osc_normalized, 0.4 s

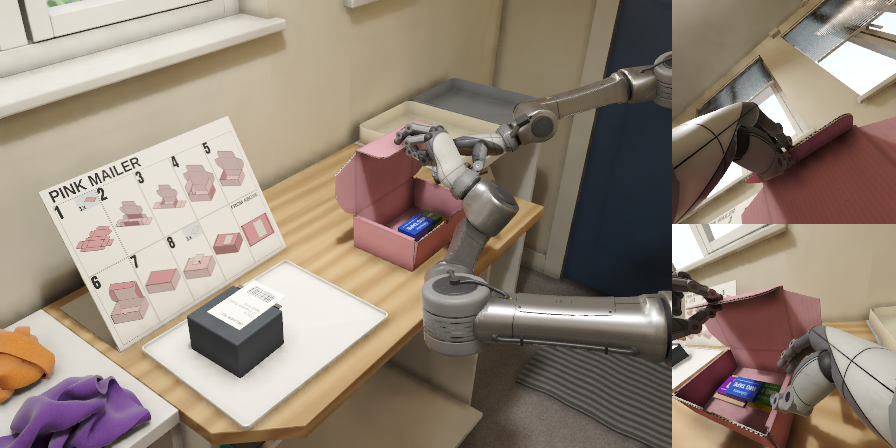R 693 -138 896, 9 75 -66, 100 -4 9, 40, tips 14 23 134, 25 79 135, 7 79 135, -10 44 72. L 751 -13 1021, 98 -9 -19, -19 1 -98, 0, tips 17 -43 133, 27 -56 135, 7 -57 134, -11 -46 60. Base. Camera 169 1100 1591, 48 -71 -52, -83 -56 0

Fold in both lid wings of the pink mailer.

[0.000, 0.000, 0.000, 0.000, 0.000, 0.000, 0.11, 0.000, 0.000, 0.000, 0.000, 0.000, 0.000, 0.000, 0.000, 0.000, 0.000, 0.000, 0.000, 0.010, -0.001, -0.024, 0.004, -0.045, -0.002, 1.00, 0.000, 0.000, 0.000, 0.000, 0.000, 0.000, 0.005, -0.007, 0.004, 0.000, 0.000, 0.000, 0.000, 0.000, 0.000]
